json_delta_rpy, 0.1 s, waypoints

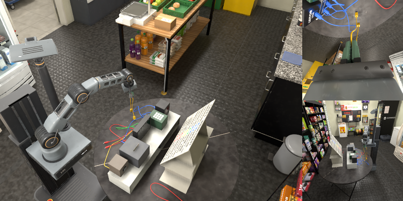R 186 598 315, 1 16 -99, -53 -84 -14, 3. Base. Camera 1055 -322 1535, -42 56 -72, 79 61 1

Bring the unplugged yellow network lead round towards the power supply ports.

{"arm": {"position": {"x": -11.3, "y": -20.4, "z": -16.8}, "rotation": {"roll": 0.3, "pitch": 0.3, "yaw": -0.7}, "grip": 0.00}, "base": {"forward": 0.1, "left": 0.0, "turn_left": 0.0}}
